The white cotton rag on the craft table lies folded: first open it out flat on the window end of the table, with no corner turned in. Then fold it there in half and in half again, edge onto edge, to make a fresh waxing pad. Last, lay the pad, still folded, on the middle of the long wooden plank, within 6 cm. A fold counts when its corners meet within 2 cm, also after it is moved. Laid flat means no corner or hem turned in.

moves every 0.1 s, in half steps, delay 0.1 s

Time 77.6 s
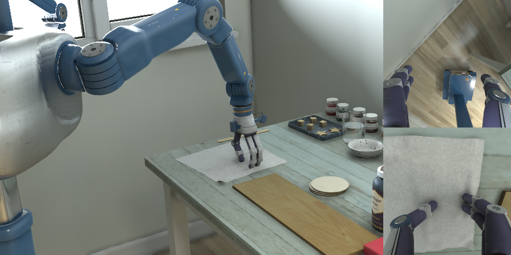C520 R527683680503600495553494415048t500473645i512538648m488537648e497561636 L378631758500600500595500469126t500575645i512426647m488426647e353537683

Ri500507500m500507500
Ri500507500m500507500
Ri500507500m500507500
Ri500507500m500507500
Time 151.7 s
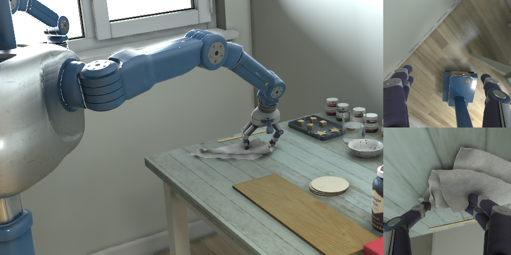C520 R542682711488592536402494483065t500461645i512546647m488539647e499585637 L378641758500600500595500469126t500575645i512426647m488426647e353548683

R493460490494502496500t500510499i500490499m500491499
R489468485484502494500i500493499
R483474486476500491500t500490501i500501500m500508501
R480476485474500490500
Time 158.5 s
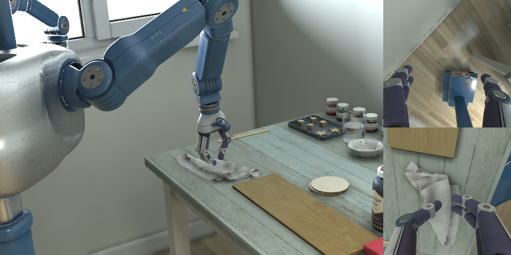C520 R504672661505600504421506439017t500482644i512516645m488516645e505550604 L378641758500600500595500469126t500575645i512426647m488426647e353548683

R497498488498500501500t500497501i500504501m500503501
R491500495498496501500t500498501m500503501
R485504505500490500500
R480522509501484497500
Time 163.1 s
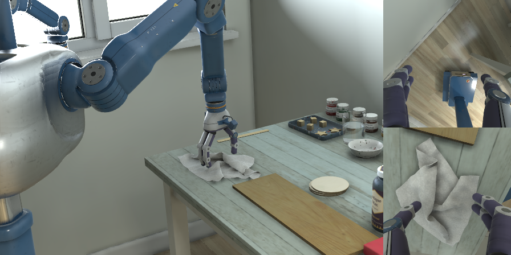C520 R507674670501600501424502435095t500442645i512554646m488554646e499549618 L378641758500600500595500469126t500575645i512426647m488426647e353548683

R496494467500510500500t500508500i500488500m500488500
R496494467497510499500t500508500i500488500m500488500
R494496466497510499500t500509500i500488500m500488500
R494498466500510500500t500509500i500490500m500494500
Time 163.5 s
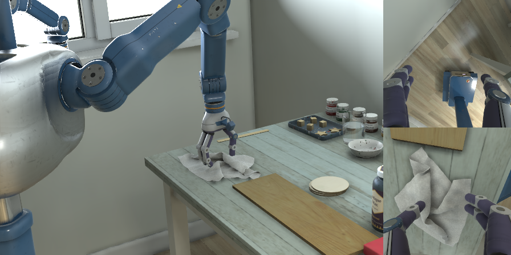C520 R506673666501600501420502440073t500450645i512540647m488540647e502549613 L378641758500600500595500469126t500575645i512426647m488426647e353548683

R494500466500510500500t500509500i500495500m500495500
R494500466500512500500t500511500i500497500m500496500
R494500466497510499500t500501500m500499500
R495500467497510499500t500503499i500495499m500495499
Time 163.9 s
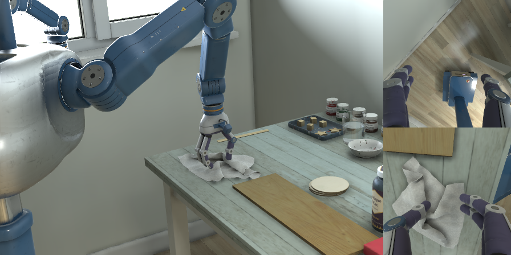C520 R505674661502600502415502447054t500461645i512531647m488532647e505550607 L378641758500600500595500469126t500575645i512426647m488426647e353548683

R495498474t500505500i500499500m500498500
Rt500505500m500499500
Rt500505500
Rt500502500i500498500m500498500
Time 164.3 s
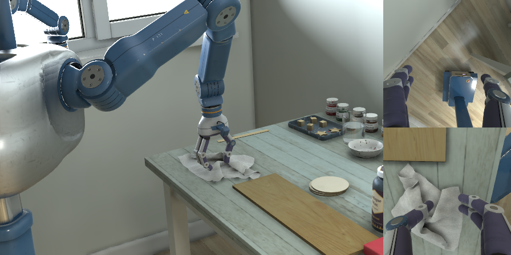C520 R504674659502600501413502450046t500466645i512529646m488530646e507551603 L378641758500600500595500469126t500575645i512426647m488426647e353548683

Rt500506499i500495499m500495499
R501498487t500501500i500501500m500501500
Rm500502500
R502498488
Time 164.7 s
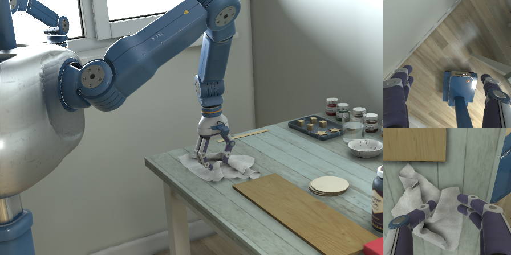C520 R504674659502600501413502450039t500471645i512527646m488527646e507551604 L378641758500600500595500469126t500575645i512426647m488426647e353548683

hold
R501498487
hold
hold
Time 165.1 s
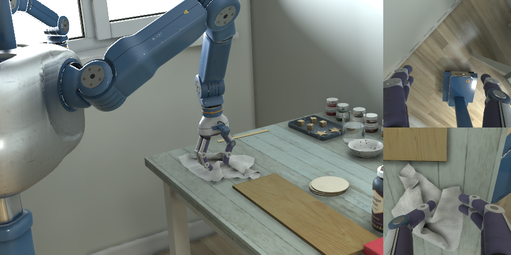C520 R504674659502600501413502450043t500469645i512530646m488530646e507551604 L378641758500600500595500469126t500575645i512426647m488426647e353548683

R504512485t500502500i500498500m500499500
R509526485499498503500t500506499i500495499m500496499
R510534487t500502500i500498500m500498500
R510536489t500499500i500501500m500500501
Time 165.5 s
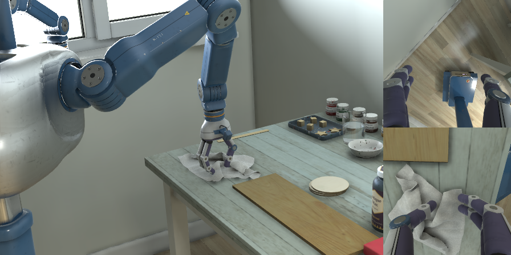C520 R505678659501600501414501450038t500472645i512527646m488528646e507553605 L378641758500600500595500469126t500575645i512426647m488426647e353548683

R506528489500498500500t500497501
R501518487
R498508486
Rm500501500
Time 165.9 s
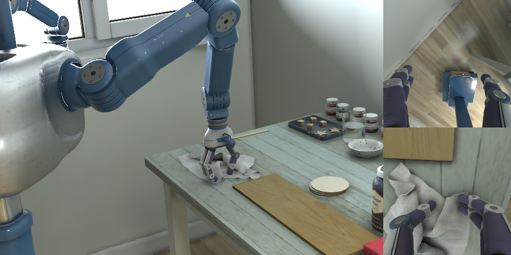C520 R507684659501600501414501449041t500470646i512528646m488528646e507556610 L378641758500600500595500469126t500575645i512426647m488426647e353548683

Ri500501501
R501504487
R501504487t500494500i500508501m500508501
R512504493t500479499i500522500m500523500
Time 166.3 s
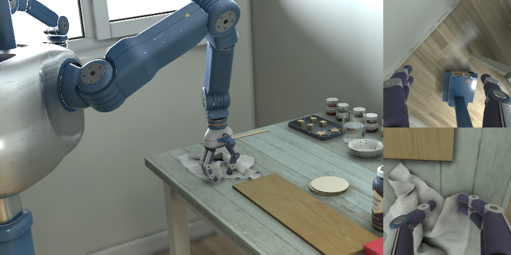C520 R507684659500600501414501449041t500470646i512528646m488528646e507556610 L378641758500600500595500469126t500575645i512426647m488426647e353548683

R524504500t500463498i500539499m500539499
R528506505t500460498i500552495m500553494
R528506505t500474499i500544492m500544492
R527504506t500491500i500532489m500531488
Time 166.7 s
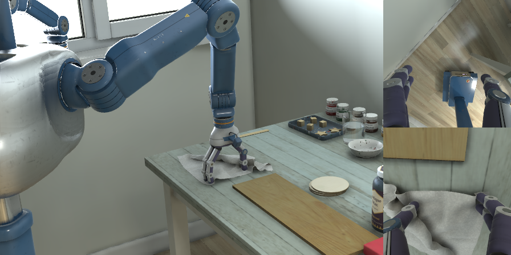C520 R512684662500600500414500449125t500431645i512573645m488573645e507557612 L378641758500600500595500469126t500575645i512426647m488426647e353548683

R524500505t500498500i500507497m500503499
R514500496i500489506m500488506
R504500489i500482508m500483508
Rt500501501i500486506
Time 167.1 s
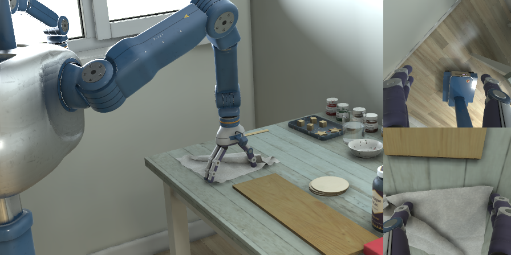C520 R516685664501600501414502449126t500425644i512586640m488585641e506558615 L378641758500600500595500469126t500575645i512426647m488426647e353548683

Rt500502501i500492503m500491504
Ri500494502m500492503
Rt500503501i500494502m500492503
Rt500503501m500492503
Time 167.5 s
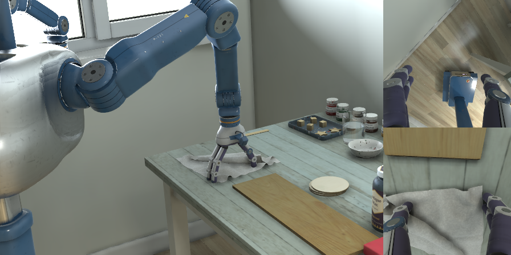C520 R516684664501600501414501448126t500425644i512574646m488575645e506558615 L378641758500600500595500469126t500575645i512426647m488426647e353548683

Rt500504502i500495502
R499498487m500493503
R498492486t500504502i500496502m500493503
R495482485
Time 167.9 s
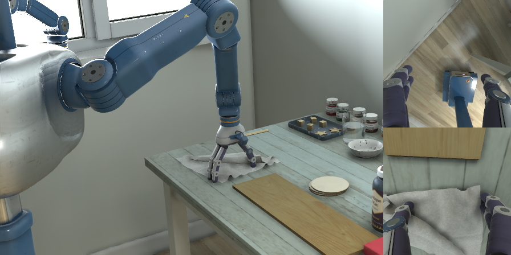C520 R516684664500600501414501448126t500427646i512571647m488572647e506558615 L378641758500600500595500469126t500575645i512426647m488426647e353548683

R489464481t500501500i500499500
R487450480500504500500t500499499i500502499m500502499
R492462486500516500500t500498499i500503499m500504498
R497480493498526501500m500504498
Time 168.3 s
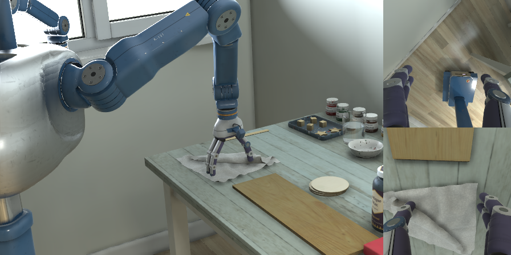C520 R514677663501600501413501451124t500428646i512570647m488568648e507555609 L378641758500600500595500469126t500575645i512426647m488426647e353548683

R500492496498518501500m500503499
hold
R499498487
hold
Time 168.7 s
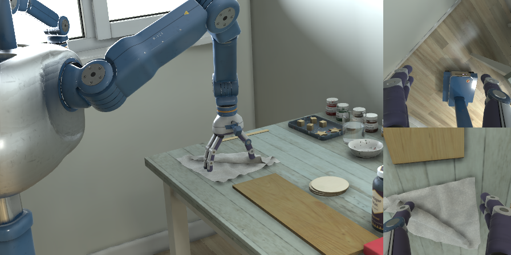C520 R514676664500600501408500460126t500427645i512572647m488572647e506554609 L378641758500600500595500469126t500575645i512426647m488426647e353548683

R499496487500506500500t500507500i500493500m500493500
R500492496500526500500t500513500i500489500m500488500
R502488504502544499500t500512500i500489500m500489500
R501484506502554499500t500509500i500490500m500489500
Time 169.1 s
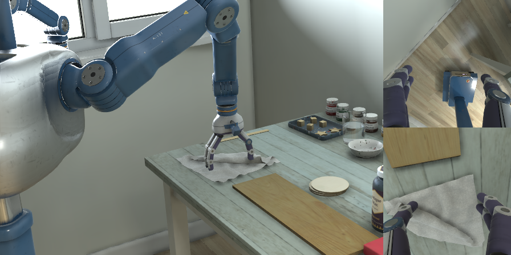C520 R514676665500600501404501472109t500436646i512563647m488563647e506554609 L378641758500600500595500469126t500575645i512426647m488426647e353548683

R501484506503556501500t500505500i500490500m500489500
R502486504501554502500t500504500i500490500m500489500
R502486506501556502500t500505500i500490500m500489500
R501486508503554501500t500507500i500489500m500489500
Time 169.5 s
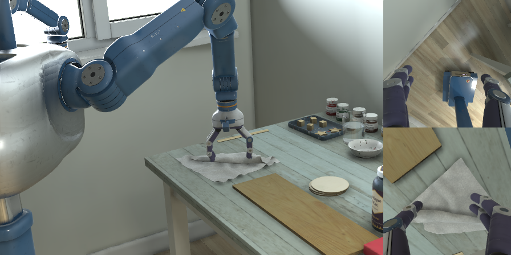C520 R514673668500600502400500507092t500443646i512553647m488552647e504552611 L378641758500600500595500469126t500575645i512426647m488426647e353548683

R501486508503554501500t500508500i500489500m500489500
R501488506503554501500t500509500i500489500m500488500
R501490506503554503500t500508500i500488500m500488500
R501492508502556504500t500508500i500488500m500488500
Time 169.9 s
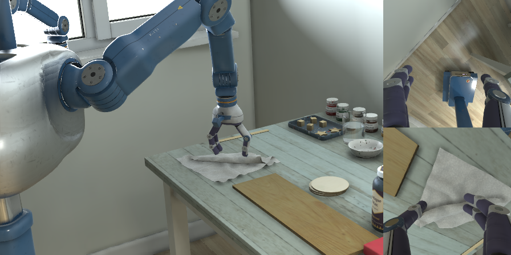C520 R515671673501600505414498551067t500453646i512538647m488537647e502550614 L378641758500600500595500469126t500575645i512426647m488426647e353548683

R500494509502554504500t500508500i500488500m500489500
R498496512501554502500t500511500i500494500m500494500
R498498512501556502500t500512500i500495500m500496500
R498500510503554503500t500512500
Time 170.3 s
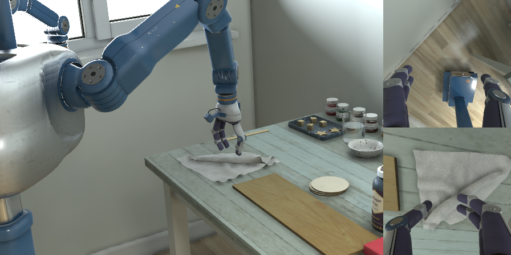C520 R515671678500600505441496580045t500464646i512527647m488526647e500550618 L378641758500600500595500469126t500575645i512426647m488426647e353548683

R500500511503554503500t500502499i500496499m500496499
R500500511502554504500t500505498i500494498m500494498
R498500510502552504500t500504500i500499500m500500499
R499500507503544503500t500504500i500501500m500502500
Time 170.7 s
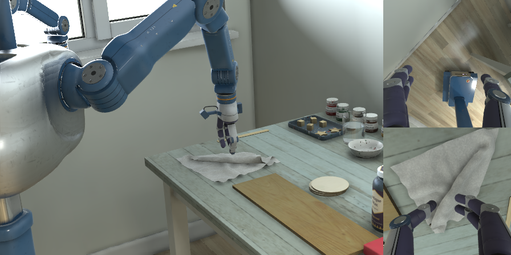C520 R515671682500600507478493597032t500472645i512522646m488521646e497550622 L378641758500600500595500469126t500575645i512426647m488426647e353548683

R498500501501532502500m500503501
R500498496500518500500
hold
hold
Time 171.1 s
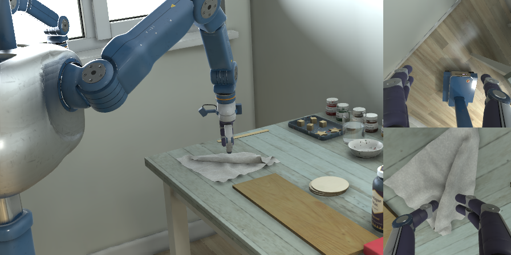C520 R514672684500600508497492600032t500475645i512523646m488524646e496551625 L378641758500600500595500469126t500575645i512426647m488426647e353548683

hold
R500498491500500500500
R500502491
R502516490
R502532490
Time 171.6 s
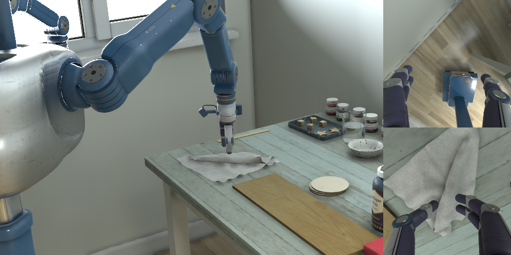C520 R514672684500600508497492600032t500475645i512524646m488524646e496551625 L378641758500600500595500469126t500575645i512426647m488426647e353548683

R502546488
R500546489
R500536489
R500522491
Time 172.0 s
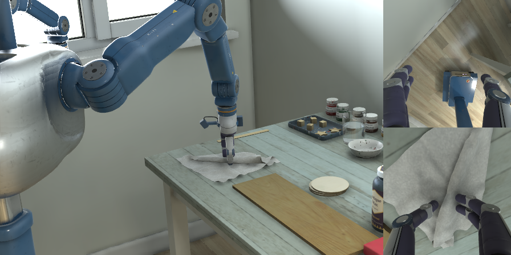C520 R514682684500600508497492600032t500475645i512524646m488524646e496557629 L378641758500600500595500469126t500575645i512426647m488426647e353548683

R500510491
R500506491
Rt500499501
hold
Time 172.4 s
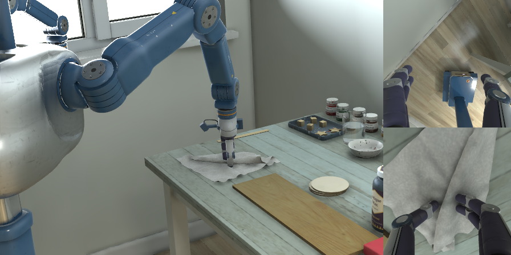C520 R514683683500600508497492600031t500476644i512524646m488524646e496559631 L378641758500600500595500469126t500575645i512426647m488426647e353548683

R500506496500500500500t500490501i500508500m500508500
R501506513496500500500t500475501i500520500m500520500
R499508529491500500500t500460499i500531500m500530500
R498508536493500499500t500445494i500535500m500535500
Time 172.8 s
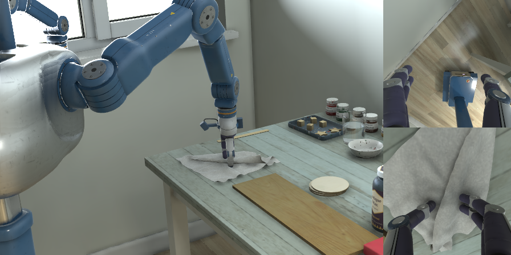C520 R515683686500600505497495600054t500465645i512535647m488536647e495559633 L378641758500600500595500469126t500575645i512426647m488426647e353548683

R496508532t500448490i500531500m500531500
R498506529t500471492i500521499m500521499
R499504527t500497499i500514498m500513498
Rt500512506i500508498m500507498
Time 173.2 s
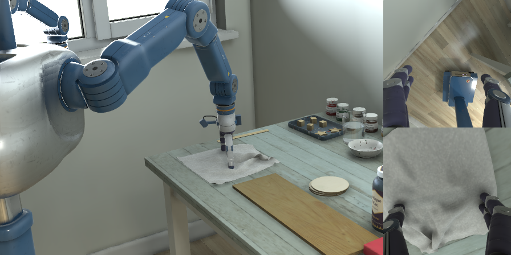C520 R514685694501600503497497600126t500412638i512572647m488573647e489563640 L378641758500600500595500469126t500575645i512426647m488426647e353548683

R498500501t500512507
R500498496t500512507
Rt500512506i500497501m500498501
Rt500512505i500496501m500496501
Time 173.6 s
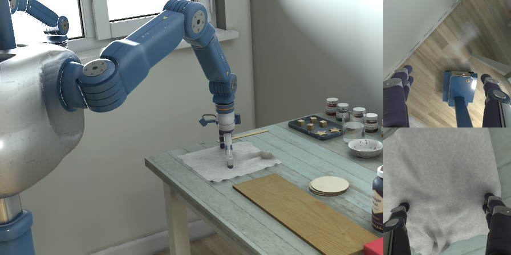C520 R514684696501600502497498600126t500419643i512578645m488577645e488564642 L378641758500600500595500469126t500575645i512426647m488426647e353548683

Rt500512504i500496501
Rt500511505
Rt500510504
R500502496t500510503
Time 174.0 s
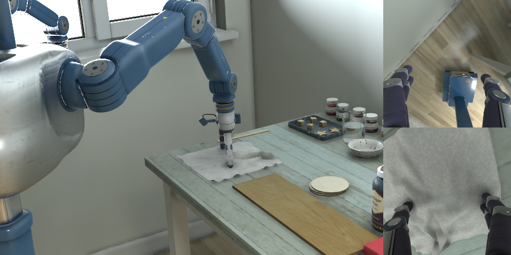C520 R514684696501600501497499600126t500424645i512573646m488573646e487564642 L378641758500600500595500469126t500575645i512426647m488426647e353548683

R502494495t500510503
R502482495
R500468496
R499462494t500498499
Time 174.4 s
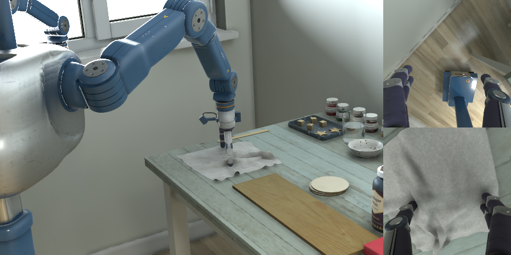C520 R514682696501600502497498600123t500433648i512573646m488573646e488563641 L378641758500600500595500469126t500575645i512426647m488426647e353548683

R499474492t500493498
hold
Rt500495498
hold
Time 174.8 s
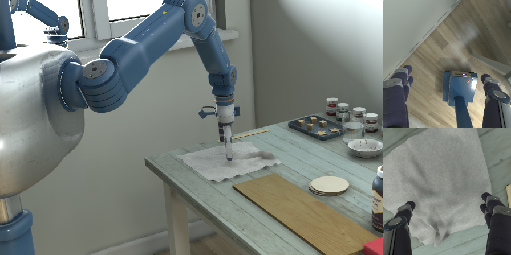C520 R514678696501600503497497600126t500428646i512573646m488573646e488559639 L378641758500600500595500469126t500575645i512426647m488426647e353548683

R503496497500502500500t500507499i500491500m500491500
R508492499500504500500t500512500i500487500m500487500
R512490503499508498500t500512500i500488500m500488500
R513492505497508499500t500509500i500488500m500489500
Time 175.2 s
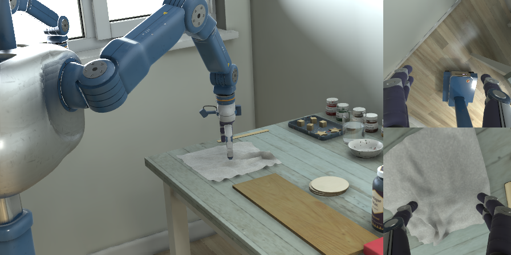C520 R515677697500600503498497600110t500436646i512563647m488563647e488560639 L378641758500600500595500469126t500575645i512426647m488426647e353548683

R513492505500508500500t500506500i500488500m500488500
R513492505500508500500t500505500i500488500m500488500
R513490505500510500500t500505500i500488500m500488500
R513492505499508498500t500507500i500488500m500488500
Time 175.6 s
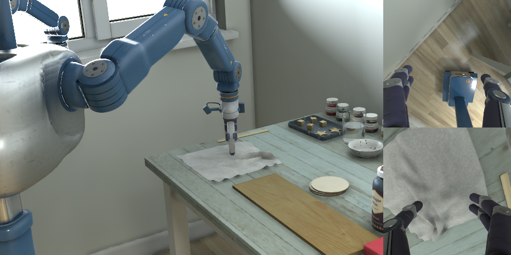C520 R518676699500600502504498600088t500444646i512549647m488549647e488561640 L378641758500600500595500469126t500575645i512426647m488426647e353548683

R513492505499508498500t500508500i500488500m500488500
R514494507500508500500t500509500i500488500m500488500
R514496507500508500500t500509500i500488500m500488500
R513498505500508500500t500509500i500488500m500488500
